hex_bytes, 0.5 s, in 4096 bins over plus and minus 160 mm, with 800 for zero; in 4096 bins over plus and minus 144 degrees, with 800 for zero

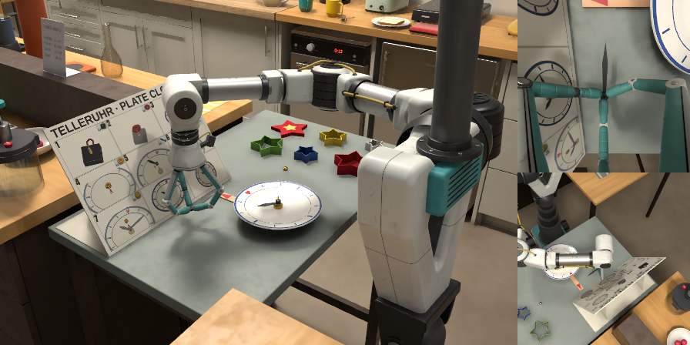R -165 713 1053, 0 100 0, 40 0 -92, 8, tips 0 -10 166, 10 5 167, -9 5 167. Camera 728, 0 49 87, 100 1 0

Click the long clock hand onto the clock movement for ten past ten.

C7E9906A17FE805738FFF800800800800800800800800800
